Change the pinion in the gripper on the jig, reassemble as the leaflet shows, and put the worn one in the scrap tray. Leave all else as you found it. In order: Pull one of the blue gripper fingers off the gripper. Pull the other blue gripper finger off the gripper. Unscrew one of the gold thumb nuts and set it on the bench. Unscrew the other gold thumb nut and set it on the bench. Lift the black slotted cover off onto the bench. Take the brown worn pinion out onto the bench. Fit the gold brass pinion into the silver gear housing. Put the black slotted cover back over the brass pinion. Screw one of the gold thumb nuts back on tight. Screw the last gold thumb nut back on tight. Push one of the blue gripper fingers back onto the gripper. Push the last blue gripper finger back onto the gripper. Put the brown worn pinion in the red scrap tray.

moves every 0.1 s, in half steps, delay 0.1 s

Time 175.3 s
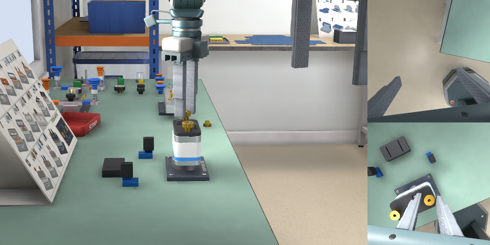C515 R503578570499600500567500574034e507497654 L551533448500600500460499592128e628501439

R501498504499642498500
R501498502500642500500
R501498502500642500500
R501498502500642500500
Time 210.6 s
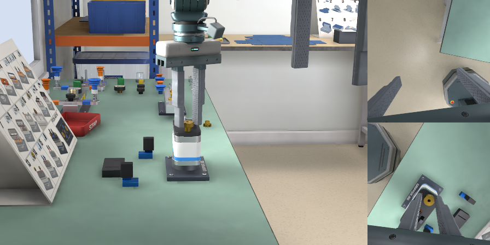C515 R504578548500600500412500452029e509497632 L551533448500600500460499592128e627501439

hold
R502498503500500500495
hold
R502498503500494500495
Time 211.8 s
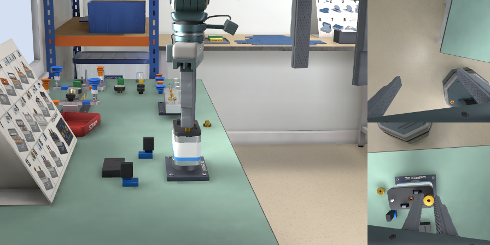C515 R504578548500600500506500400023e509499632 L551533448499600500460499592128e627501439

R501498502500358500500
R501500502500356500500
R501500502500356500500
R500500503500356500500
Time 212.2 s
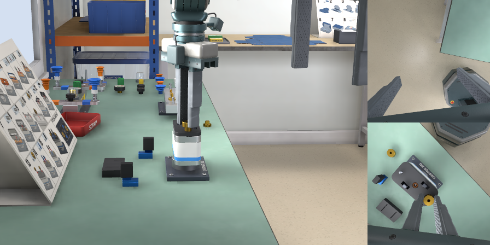C515 R504578548500600500578500437023e509500633 L551533448499600500460499592128e627501439

R500500503500358500500
R500500503500358500500e500502497
R500500503500358500500
R500500503500358500500
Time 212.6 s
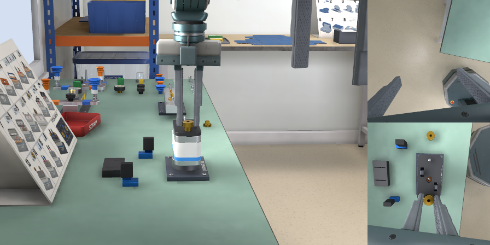C515 R504578548500600500600500505023e509500633 L551533448499600500460499592128e627501439

R500500503500358500500
R500500503500356500500
R500500503500356500500
R500500503500356500500
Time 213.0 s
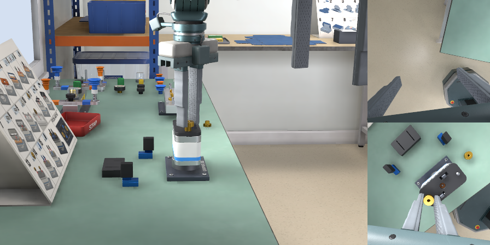C515 R504578548500600500556500583023e509501633 L551533448499600500460499592128e628501439

R500500503500358500500
R498500501500358500500
R498500501500358500500e501500492
R498500501501358502500
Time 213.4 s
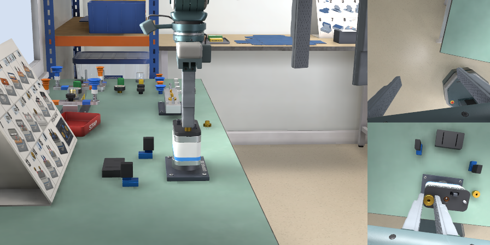C515 R504578548500600500476500597023e509502633 L551533448499600500460499592128e628501439

R500500503500358503500
R500500503498364501500
R500500503500402500500
hold
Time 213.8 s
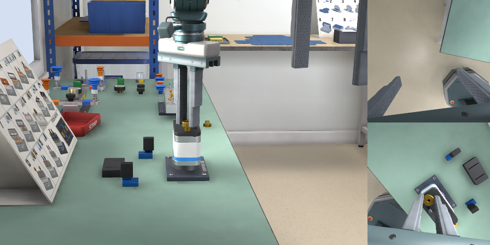C515 R504578548500600500414500550023e509502633 L551533448499600500460499592128e628501439

hold
hold
hold
hold
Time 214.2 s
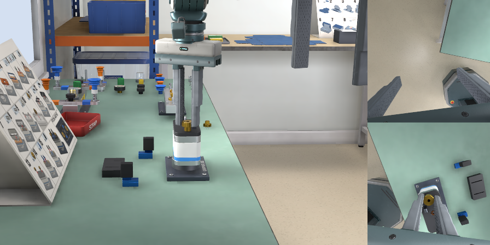C515 R504578548500600500407500537023e509502633 L551533448499600500460499592128e628501439

R500500503501500502514
R500500503501500502511
R501498502
hold
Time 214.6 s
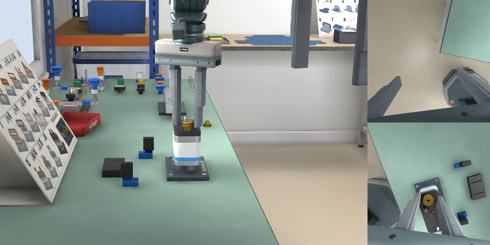C515 R504578548500600500407500537034e509502633 L551533448500600500460499592128e628501439

R502496503498526501500
R502498503498570501500
R501498502497610500500
R501498502499632498500
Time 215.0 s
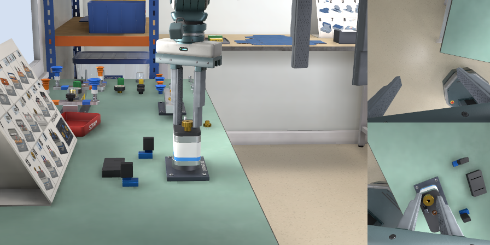C515 R504578548499600500418499557034e509502633 L551533448499600500460499592128e628501439

R501498502499640498500
R502498503500642500500e501496492
R502498503500642500500
R502498503500642500500
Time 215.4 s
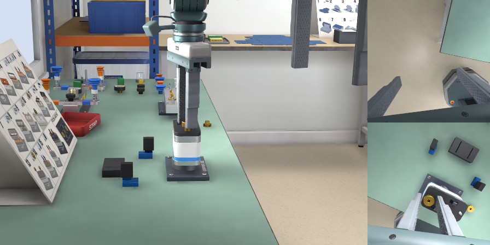C515 R504578548500600500484500599034e509501633 L551533448500600500460499592128e628501439

R502498503500642500500
R501498502500642500500
R501498502498642501500
R501498502498642501500e501496494
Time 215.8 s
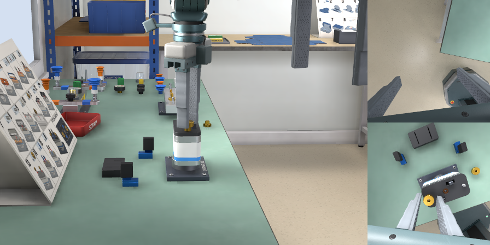C515 R504578548500600501562500579034e509501632 L551533448499600500460499592128e628501439

R502498503498642501500
R502498503499644498500
R502498503499644498500
R500498503500642500500
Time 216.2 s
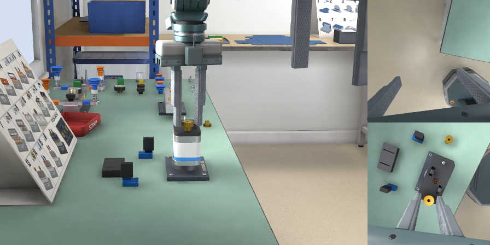C515 R504578548500600500600500507034e509500633 L551533448499600500460499592128e627501439

R500498503498642501500
R502498503498642501500e500492497
R502498503500642500500
R502496503500642500500
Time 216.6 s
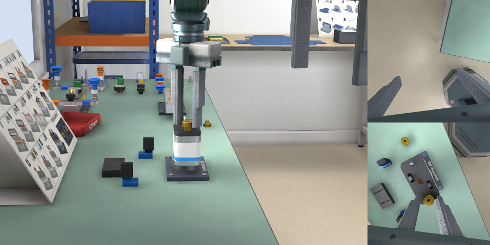C515 R504578548500600500579500439034e509500633 L551533448500600500460499592128e627501439

R501496502500642500500
R501498502500644500500
R502498503500644500500
R502498503500642500500
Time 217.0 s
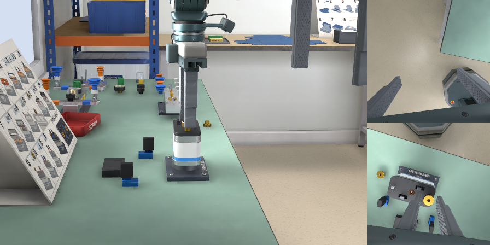C515 R504578548500600500498500400034e509498632 L551533448500600500460499592128e628501439

R502498503500642500500
R502498503500642500500
R502498503500618500500e501492492
R502498503500574500500
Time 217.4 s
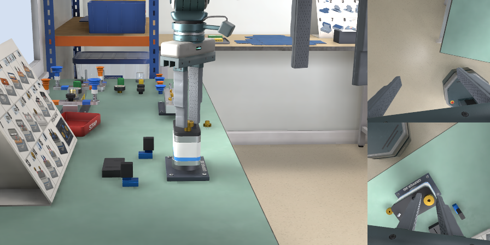C515 R504578548500600500425500433034e509497632 L551533448500600500460499592128e628501439

hold
hold
hold
hold
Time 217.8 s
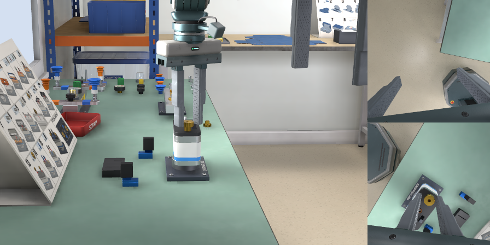C515 R504578548500600500412500452034e509496632 L551533448500600500460499592128e628501439

R500498503500500500495
hold
hold
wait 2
R502498503498500501495
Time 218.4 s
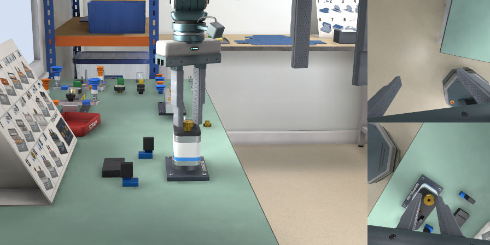C515 R504578548500600500412500452032e509496632 L551533448500600500460499592128e628501439

R502498503498500501495
R501498502500500500495
R501498502500500500495
hold
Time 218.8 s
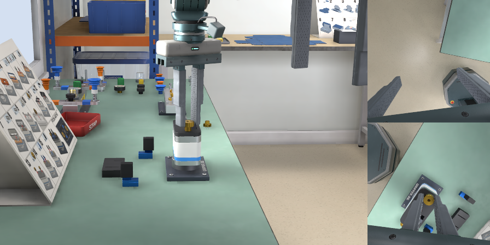C515 R504578548500600500412500452024e509496633 L551533448500600500460499592128e628501439

R502498503500492500495
R501498502500454500500
R501498502500410500500
R501498502500378500500
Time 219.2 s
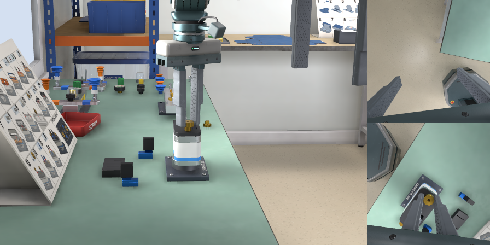C515 R504578548500600500420500440024e509497632 L551533448500600500460499592128e628501439

R501498502500364500500
R500498503500360500500
R500498503500358500500
R500498503500358500500
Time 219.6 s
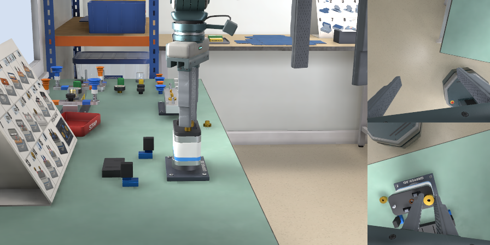C515 R504578548500600500475500403024e509498632 L551533448500600500460499592128e628501439

R500498503500356500500
R500498503500356500500
R500498503500356500500e501502494
R501498504500358500500
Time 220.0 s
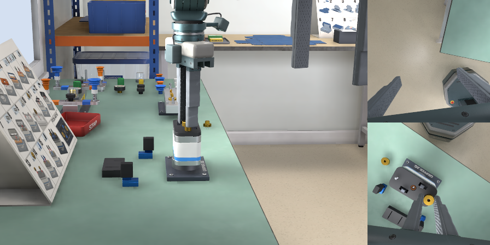C515 R504578548500600500563500423024e509499633 L551533448499600500460499592128e628501439

R501498504500358500500
R501498504500358500500
R501498504500358500500
R501498504500358500500
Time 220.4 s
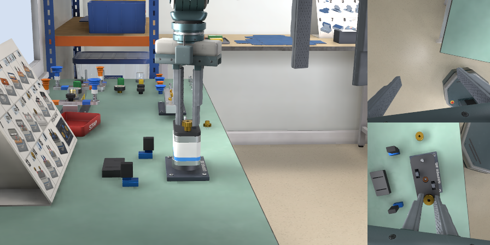C515 R504578548500600500599500484024e509500633 L551533448499600500460499592128e628501439

R500498503500356500500
R500500503500356500500
R500500503500358500500
R500500503498358501500e500500497
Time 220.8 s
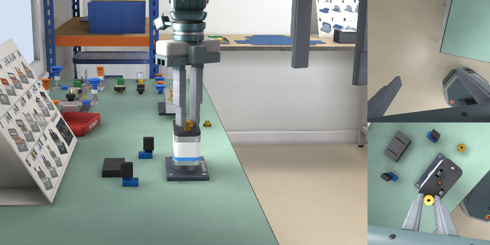C515 R504578548500600500571500570024e509501633 L551533448499600500460499592128e628501439

R500500503498358501500
R500500503500358503500
R500500503501358502500
R500500503501356502500
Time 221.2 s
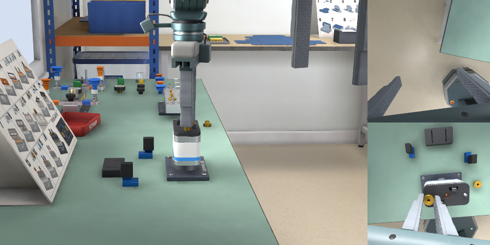C515 R504578548500600500497500600024e509501633 L551533448499600500460499592128e628501439

R500500503500356500500
R500500503500356500500
R500500503500366500500
R500500503501404502500
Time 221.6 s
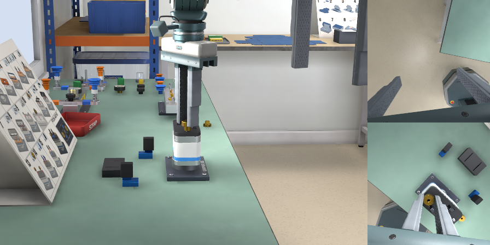C515 R504578548500600500424500565024e509502633 L551533448500600500460499592128e628501439

R500500503501448502500
hold
hold
hold
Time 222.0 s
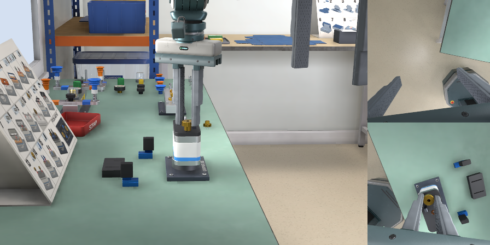C515 R504578548500600500407500537024e509502633 L551533448499600500460499592128e628501439

R500500503498500501500
hold
hold
R500500503500502500515
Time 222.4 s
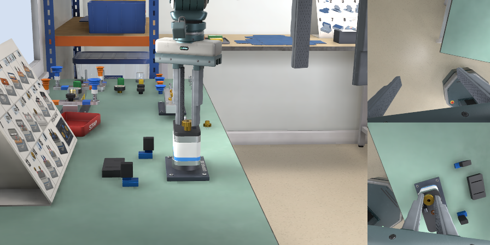C515 R504578548500600500407500537024e509502633 L551533448499600500460499592128e628501439

R500500503500502500510
hold
hold
R501496502498524501500
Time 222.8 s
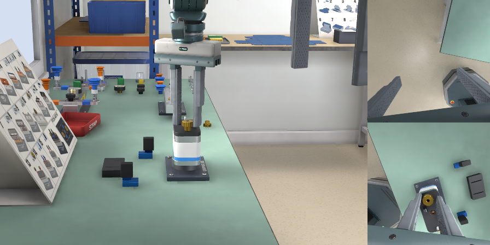C515 R503578548500600500407500537034e509502633 L551533448500600500460499592128e628501439

R501496502500568500500
R501498502500608500500
R501498502500632500500e501496492
R501500502500640500500
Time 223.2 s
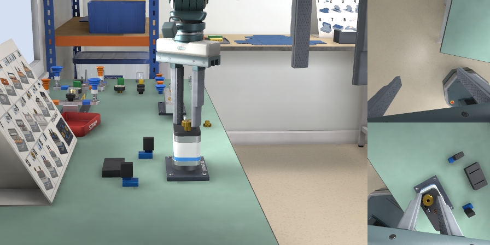C515 R504578548500600500430500571034e509502633 L551533448499600500460499592128e628501439

R501498502500642500500
R502498503500642500500
R502498503498642501500
R501498502498642501500e501498494
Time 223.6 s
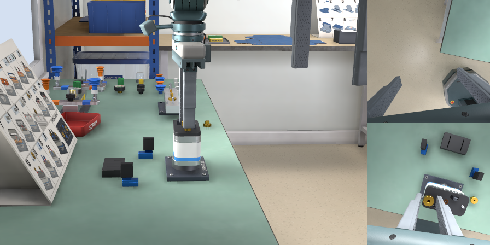C515 R504578548500600500504500600034e509501633 L551533448500600500460499592128e628501439

R501498502498644501500
R501496502500644500500
R504496502499642498500
R502498503499642498500
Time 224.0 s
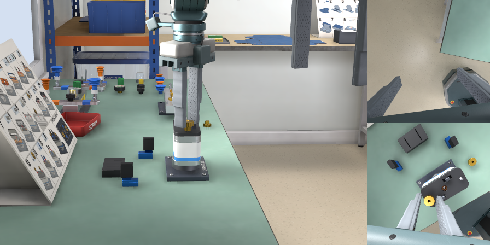C515 R504578548500600500577500564034e509500632 L551533448499600500460499592128e628501439

R502498503498642501500e500498497
R502498503500642500500
R502498503500642500500
R502498503500642500500
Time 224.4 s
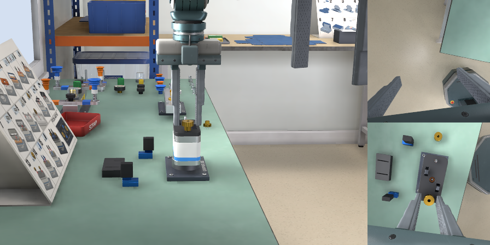C515 R504578548500600500599500487034e509500633 L551533448499600500460499592128e628501439

R501498502498644501500e501494494
R501498502498644501500
R501498502500642500500
R502496503500642500500
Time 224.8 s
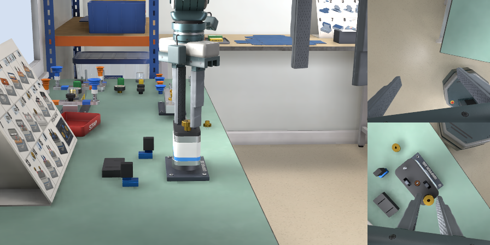C515 R504578548500600500565500424034e509499633 L551533448500600500460499592128e628501439

R502498503500642500500
R502498503500642500500
R501498504500642500500
R501498502500644500500e502490496
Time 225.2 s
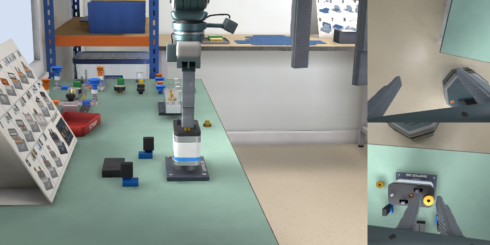C515 R504578548500600500478500402034e509498633 L551533448499600500460499592128e628501439

R501498502500644500500
R501498502500618500500
R501496502500574500500
hold
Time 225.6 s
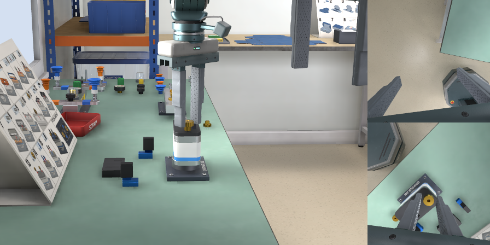C515 R504578548500600500417500445034e509496632 L551533448499600500460499592128e627501439

hold
hold
hold
R502498503500500500495
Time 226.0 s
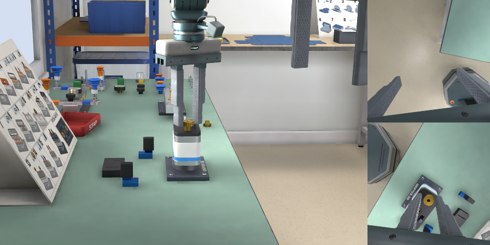C515 R504577548500600500412500452034e509496632 L551533448499600500460499592128e627501439

hold
R501498504500500500495
hold
R501498504500500500495
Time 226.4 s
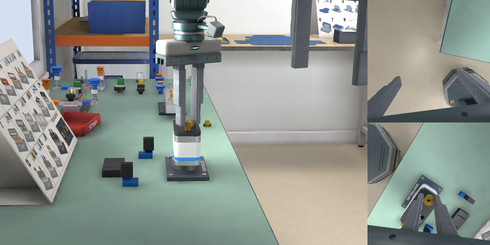C515 R504577548500600500412500452024e509496632 L551533448500600500460499592128e627501439

hold
R501498504500492500495
R501498504500454500500
R500498503500410500500
R501500502500376500500
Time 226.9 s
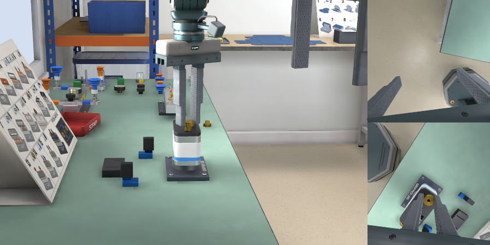C515 R504577548500600500416500446024e509497632 L551533448500600500460499592128e627501439

R501500502498362501500
R501498502498358501500
R500498503498358501500
R500500503500358500500
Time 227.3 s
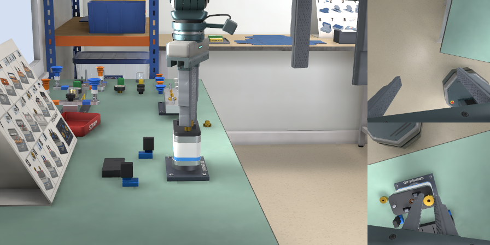C515 R504577548500600500485500401024e509499632 L551533448499600500460499592128e627501439

R500500503500358500500e500504497
R500500503498358501500
R500500503498358501500
R500500500500356500500
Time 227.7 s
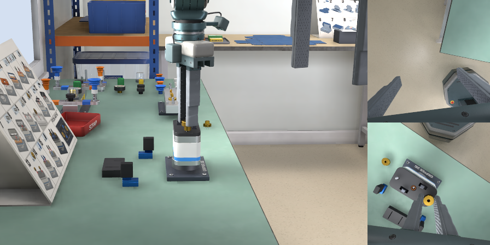C515 R504577548500600500555500416024e509499633 L551533448499600500460499592128e627501439

R500500500500356500500
R500500500500356500500
R500500500498358501500
R501500502498358501500
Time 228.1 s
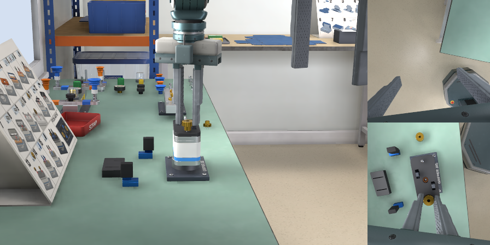C515 R504577548500600501599500484024e509500632 L551533448500600500460499592128e627501439

R501500502500358500500
R501500502500358500500e501500494
R500500500500356500500
R501500502500356500500
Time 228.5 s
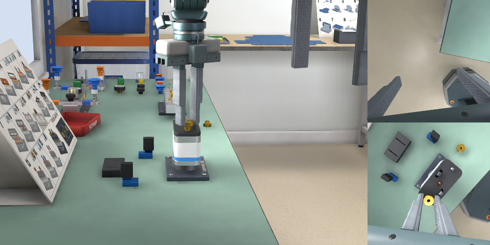C515 R504577548500600500572500570024e509500633 L551533448499600500460499592128e628501439

R501500502500356500500
R501500502500358500500
R501500502500358500500
R501500502500358500500
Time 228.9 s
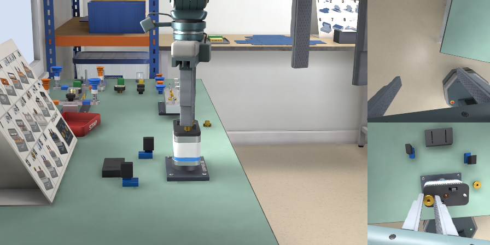C515 R504577548500600500507500600024e509501633 L551533448499600500460499592128e627501439

R501500502500358500500
R501500502500356500500
R501500502500364500500
R501500502500404500500
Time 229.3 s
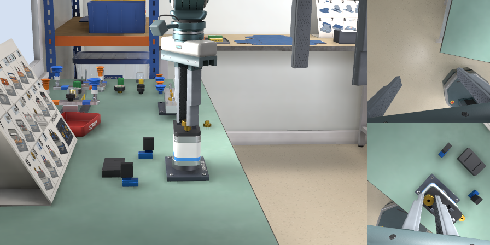C515 R504577548500600500431500573024e509502633 L551533448499600500460499592128e627501439

R500500503500448500500
hold
hold
hold
